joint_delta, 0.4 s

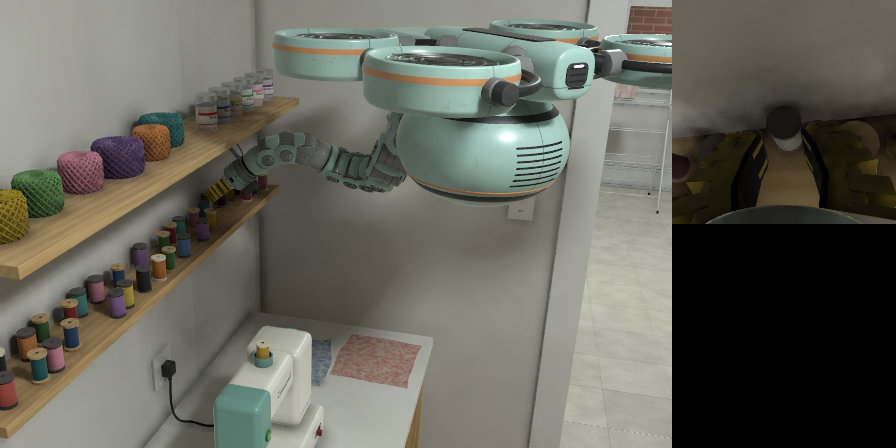R joints -57 6 29 27 42 -24 26, 606 338 518, 53 56 -63, 73 -69 0, 28. Torso joints 942. Camera -1078 975 1109, 80 -48 -35, -50 -86 2

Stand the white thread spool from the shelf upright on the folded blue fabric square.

R490501499495497503492498
